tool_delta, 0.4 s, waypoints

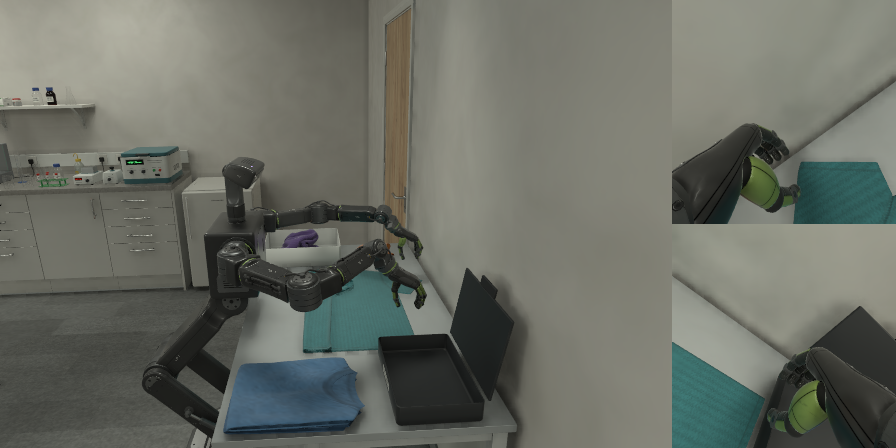R 221 700 1362, 3 100 0, 100 -3 3, 44, tips 15 17 124, 21 77 125, 4 76 125, -13 77 121, -28 79 109. L 305 727 1849, 7 100 0, -100 7 -3, 44, tips 15 -17 125, 21 -76 125, 4 -76 126, -12 -77 121, -28 -79 109. Base. Camera 852, -1 30 95, 100 2 0

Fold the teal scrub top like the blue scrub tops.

R519515586500500500500t500500500i500500500m500500500r500500500l500500500 L494473569496499500499t500501500i500500501m500500500r500500500l500500500
